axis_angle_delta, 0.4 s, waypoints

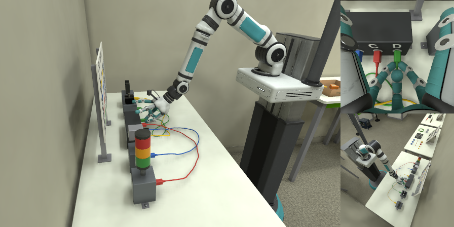R 696 -24 48, 70 0 -72, -58 -59 -57, 88, tips 0 -125 122, 111 -36 130, 8 5 146, 12 -17 93, -9 -5 147. Base. Camera 837 958 597, -23 -86 -46, -97 24 5

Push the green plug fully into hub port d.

position: -0.4 -0.1 0.2; rotation: -0.43 -0.90 -0.07 0.6; gripper: 8.4; thumb: 0.0 0.0 0.1; index: 0.0 0.0 0.0; middle: -0.8 -0.1 -0.1; ring: 0.0 0.0 0.1; little: 0.5 0.8 -0.3
base: 0.0 0.0 0.0
